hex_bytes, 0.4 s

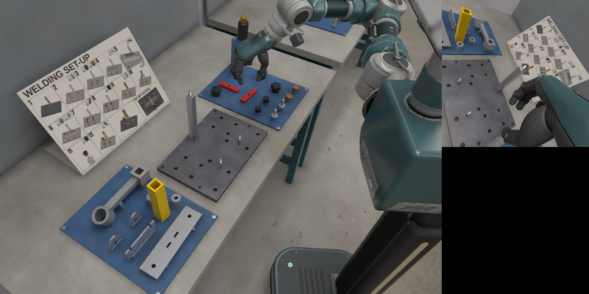R 88 612 796, 0 100 0, -99 0 -15, 37, tips 15 20 125, 24 73 125, 6 73 125, -10 40 66, -22 39 60. Base. Camera 860, 0 76 65, 100 -1 0

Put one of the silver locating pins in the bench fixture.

646530B988037FD73D9BF800800800800800800800800800800800800800800800800800800
